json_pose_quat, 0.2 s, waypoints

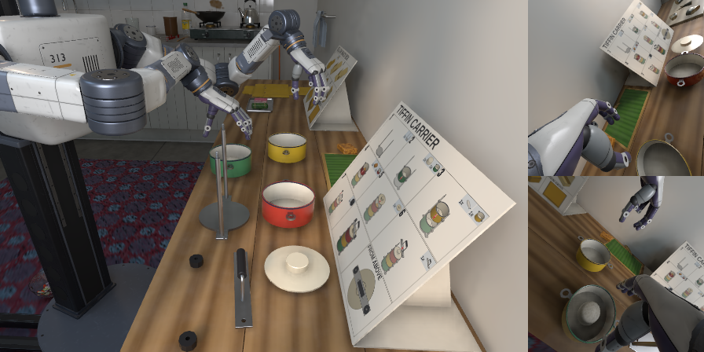R 404 207 123, 0 0 -100, 90 44 0, 96, tips 15 -12 123, 21 106 124, 4 106 125, -13 107 122, -28 104 102. L 578 381 203, 0 0 -100, -96 29 0, 58, tips 15 -10 125, 24 -83 125, 7 -83 125, -10 -40 66, -22 -39 59. Base. Camera 867 -586 473, -35 81 -47, 91 41 1
{"right": {"position": [0.404, 0.207, 0.123], "rotation": [0.001, 0.529, 0.848, -0.002], "gripper": 0.096, "thumb": [0.015, -0.012, 0.123], "index": [0.021, 0.106, 0.124], "middle": [0.004, 0.106, 0.125], "ring": [-0.013, 0.107, 0.122], "little": [-0.028, 0.104, 0.102]}, "left": {"position": [0.578, 0.381, 0.203], "rotation": [0.000, -0.594, 0.804, 0.001], "gripper": 0.058, "thumb": [0.015, -0.010, 0.125], "index": [0.024, -0.083, 0.125], "middle": [0.007, -0.083, 0.125], "ring": [-0.010, -0.040, 0.066], "little": [-0.022, -0.039, 0.059]}, "base": [0.000, 0.000, 0.000]}

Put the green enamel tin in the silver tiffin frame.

{"right": {"position": [0.400, 0.223, 0.096], "rotation": [0.000, 0.521, 0.853, 0.002]}, "left": {"position": [0.579, 0.381, 0.203], "rotation": [0.000, -0.594, 0.805, 0.001], "gripper": 0.056, "thumb": [0.015, -0.009, 0.125], "index": [0.024, -0.082, 0.125], "little": [-0.021, -0.039, 0.059]}}
